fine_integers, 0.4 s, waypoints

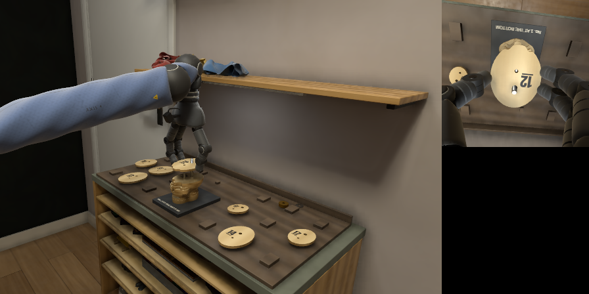R 887 -433 140, 2 0 -100, 21 98 1, 71, tips 0 -47 177, 15 46 178, -15 46 178. Base. Camera 178 -945 441, 83 48 -28, 50 -86 4
88734,-43251,14046,3249,31019,48,7068,0,-4749,17655,1517,4573,17793,-1517,4564,17783,0,0,0

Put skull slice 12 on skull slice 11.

88607,-43175,10910,3239,30999,59,4249,0,-2697,17356,1517,2957,17625,-1517,2925,17637,-5,3,1
